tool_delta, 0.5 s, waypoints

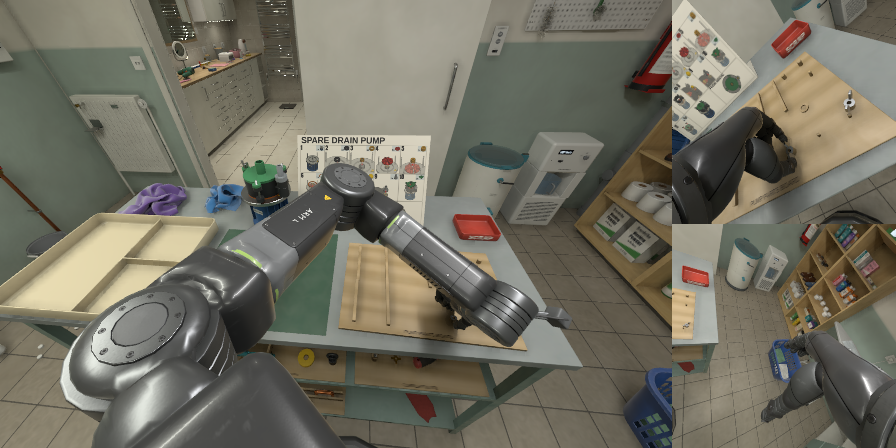R 500 118 -57, 0 100 0, 71 0 71, 96, tips 15 -12 123, 21 106 124, 4 106 125, -13 107 122, -28 104 102. L 264 534 289, 0 100 0, -14 0 -99, 15, tips 15 -25 124, 15 -68 125, 7 -44 64, -10 -41 57, -22 -41 52. Base. Head 45 40. Camera 565, -1 66 75, 100 2 0

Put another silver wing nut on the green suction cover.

R500500500500500500500 L474482453500500493485t501490498i501510498m500500499r499499499l500499499 B500500500
